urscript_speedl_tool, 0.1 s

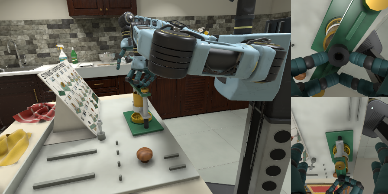R -78 136 853, 5 97 -25, 98 0 21, 112, tips 18 -66 131, 19 66 131, -19 66 131, -19 -66 131. L -20 201 671, 0 100 0, 69 0 72, 25, tips 19 20 109, 19 -22 109, -19 -6 108, -19 6 108. Base. Camera 377, -1 34 94, 100 4 0

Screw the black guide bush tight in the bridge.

speedl(in_tool([0.000, 0.000, 0.000, 0.00, 0.00, 0.00]), a=5) # right
rq_move(0) # right
set_thumb([0.000, 0.000, 0.000]) # right
set_index([0.000, 0.000, 0.000]) # right
set_middle([0.000, 0.000, 0.000]) # right
set_ring([0.000, 0.000, 0.000]) # right
speedl(in_tool([0.004, -0.019, 0.009, -0.01, 0.00, 0.80]), a=5) # left
rq_move(232) # left
set_thumb([0.000, 0.000, 0.000]) # left
set_index([0.000, 0.009, -0.010]) # left
set_middle([0.000, -0.001, -0.010]) # left
set_ring([0.000, 0.000, 0.000]) # left
set_base([0.000, 0.000, 0.00])
